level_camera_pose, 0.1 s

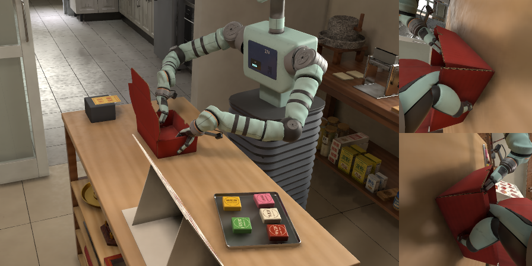R -146 855 1735, -46 87 -18, 38 1 -93, 5, tips 12 33 102, 18 50 102, 4 51 103. L -38 861 1519, -40 87 -29, 55 -3 -83, 3, tips 7 -33 103, 14 -48 102, 3 -50 103. Base. Camera 877, 2 46 89, 100 -5 0
R463714684454587482538501407005t500500500i500500500m500500500 L490715630460587471555497417003t500500500i500500500m500500500 B500500500

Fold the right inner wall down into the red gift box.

R464718683449586493538515409001t505527484i499489496m500495498 L490718630459587471554498416000t510468481i502513495m501507497
